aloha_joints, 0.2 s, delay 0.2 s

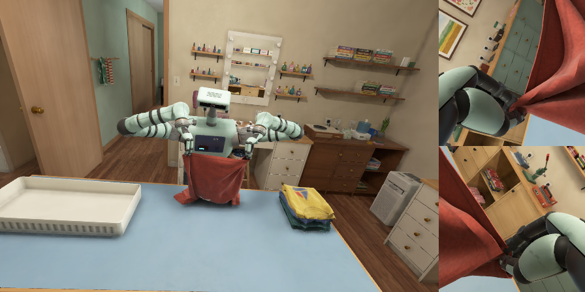R joints 104 70 -43 122 113 -108 87, 491 -124 1115, 19 0 -98, 91 38 17, 0, tips 14 39 101, 18 49 104, 3 46 103. L joints 108 87 -54 125 112 -77 51, 486 162 1114, 30 0 -95, -73 64 -23, 0, tips 12 -39 102, 17 -47 105, 4 -45 104. Torso joints 151. Base. Camera 1281 -91 1514, -91 12 -41, 8 99 11
[1.878, 1.527, -0.939, 2.187, 1.948, -1.347, 0.884, 0.00, 0.012, -0.039, 0.102, 0.017, -0.047, 0.105, 0.004, -0.045, 0.104, 1.818, 1.216, -0.759, 2.122, 1.977, -1.884, 1.527, 0.00, 0.014, 0.039, 0.101, 0.018, 0.049, 0.104, 0.003, 0.046, 0.103, 0.151, 0.000, 0.000, 0.000]

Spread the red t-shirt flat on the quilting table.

[1.751, 1.454, -0.986, 2.120, 1.783, -1.242, 0.814, 0.00, 0.015, -0.053, 0.095, 0.017, -0.034, 0.099, 0.004, -0.042, 0.102, 1.644, 1.136, -0.740, 2.064, 1.785, -1.814, 1.422, 0.00, 0.015, 0.051, 0.096, 0.017, 0.038, 0.100, 0.003, 0.043, 0.102, 0.156, 0.000, 0.000, 0.000]
